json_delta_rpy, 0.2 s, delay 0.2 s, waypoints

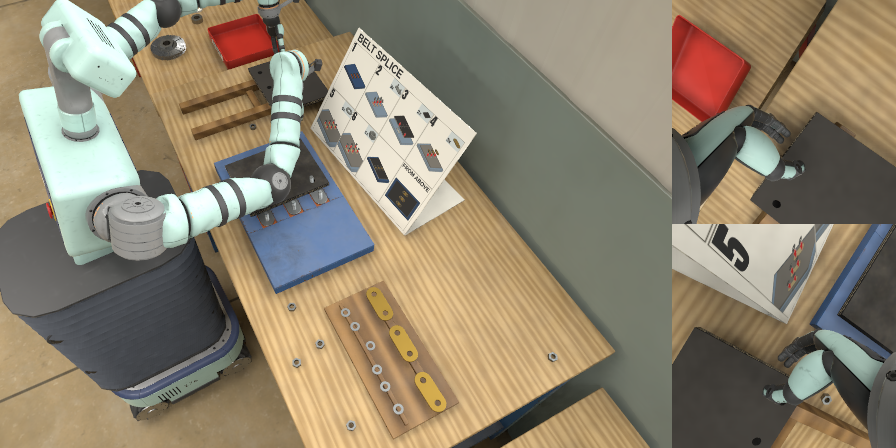R 593 84 896, 23 73 -64, -20 -61 -77, 38, tips 13 14 104, 18 64 105, 4 65 105. L 661 297 895, -15 -75 -64, -12 -63 76, 38, tips 13 -14 104, 18 -65 106, 3 -65 105. Base. Camera 167 -882 1887, 28 48 -83, 87 -50 0

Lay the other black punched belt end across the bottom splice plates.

{"right": {"position": {"x": -1.7, "y": 1.0, "z": -10.0}, "grip": 0.46, "thumb": {"thumb_x": 0.1, "thumb_y": -0.2, "thumb_z": 0.0}}, "left": {"position": {"x": -1.7, "y": 1.0, "z": -8.0}, "rotation": {"roll": 0.0, "pitch": -0.1, "yaw": -0.5}, "thumb": {"thumb_x": 0.1, "thumb_y": 0.2, "thumb_z": 0.0}, "index": {"index_x": 0.0, "index_y": 0.6, "index_z": 0.0}, "middle": {"middle_x": 0.0, "middle_y": 0.6, "middle_z": 0.0}}, "base": {"forward": 0.0, "left": -0.2, "turn_left": 0.0}}
